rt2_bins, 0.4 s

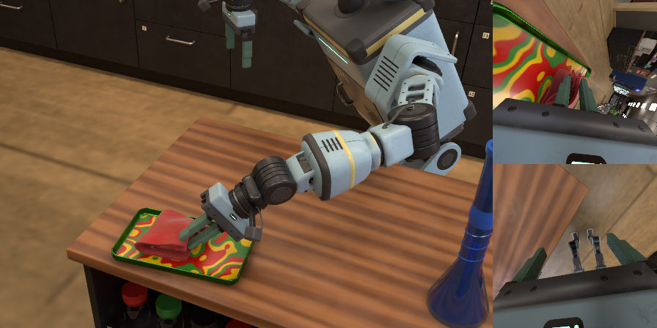R 460 20 205, 0 0 -100, 0 -100 0, 110. L 735 496 59, 78 -17 -60, 57 -19 80, 17. Camera 965 1403 891, -29 -76 -57, -94 35 1

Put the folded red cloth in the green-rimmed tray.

0 128 128 128 128 128 128 0 128 129 134 128 128 128 209
